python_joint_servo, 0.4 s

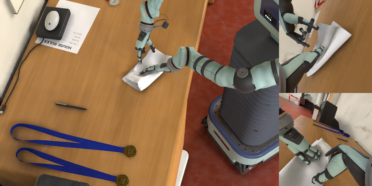R joints 28 74 -39 103 87 -39 30, 481 -307 809, -7 31 -95, 97 24 1, 46, tips 13 -1 105, 13 79 106, 5 36 62. L joints 80 -7 -91 54 51 -56 56, 478 -202 747, 25 20 -95, -57 82 3, 25, tips 47 -87 63, 23 -121 81, 3 -129 85. Torso joints 230. Camera 953 576 2253, -21 -45 -87, -85 52 -6
right.servo_j([0.482, 1.295, -0.685, 1.804, 1.510, -0.675, 0.529])
right.gripper.move(0.046)
right.move_thumb(0.013, -0.001, 0.105)
right.move_index(0.013, 0.079, 0.106)
right.move_middle(0.005, 0.036, 0.062)
left.servo_j([1.398, -0.122, -1.593, 0.944, 0.883, -0.980, 0.982])
left.gripper.move(0.025)
left.move_thumb(0.047, -0.087, 0.063)
left.move_index(0.023, -0.121, 0.081)
left.move_middle(0.003, -0.129, 0.085)
torso.move(0.230)

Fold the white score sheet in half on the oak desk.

right.servo_j([0.409, 1.273, -0.696, 1.771, 1.475, -0.594, 0.449])
right.gripper.move(0.048)
right.move_thumb(0.013, -0.003, 0.105)
right.move_index(0.013, 0.080, 0.106)
left.servo_j([1.397, -0.125, -1.593, 0.939, 0.887, -0.980, 0.976])
left.move_thumb(0.047, -0.087, 0.062)
left.move_index(0.023, -0.120, 0.081)
left.move_middle(0.004, -0.128, 0.087)
